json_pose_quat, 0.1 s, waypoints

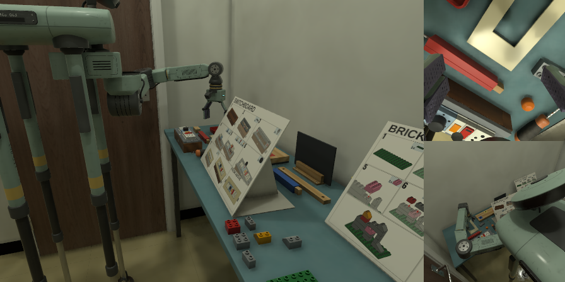R 654 208 874, -1 -1 -100, 62 -78 0, 102. Base. Camera 244 -1013 1184, 29 90 -32, 95 -31 -1
{"arm": {"position": [0.654, 0.208, 0.874], "rotation": [0.003, 0.944, 0.329, -0.005], "gripper": 0.102}, "base": [0.000, 0.000, 0.000]}

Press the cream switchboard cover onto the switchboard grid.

{"arm": {"position": [0.689, 0.208, 0.874], "rotation": [-0.001, 0.971, 0.238, 0.001], "gripper": 0.108}}
